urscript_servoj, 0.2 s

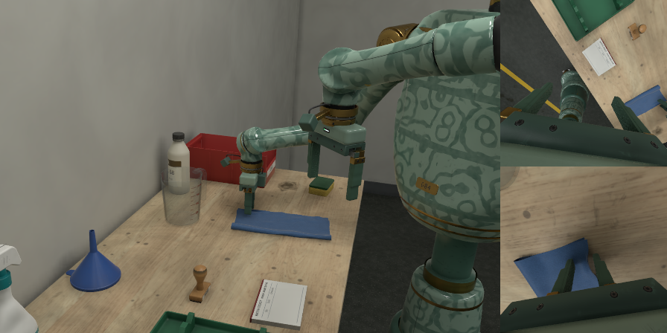R joints -6 36 11 85 69 -102 60, 305 -500 920, 2 1 -100, -64 -77 -2, 35. L joints 107 8 -111 93 -98 85 -126, 412 -4 1211, 0 0 -100, 0 -100 0, 110. Torso joints 545. Camera 989 680 1570, -47 -81 -35, -87 49 3
servoj([-0.0989, 0.6205, 0.1902, 1.4828, 1.2052, -1.7875, 1.0472]) # right
rq_move(175) # right
servoj([1.8736, 0.1479, -1.9407, 1.6167, -1.7154, 1.4772, -2.1988]) # left
rq_move(0) # left
set_torso([0.545])

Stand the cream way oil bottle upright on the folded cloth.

servoj([-0.1056, 0.6267, 0.1962, 1.5043, 1.2211, -1.8083, 1.0651]) # right
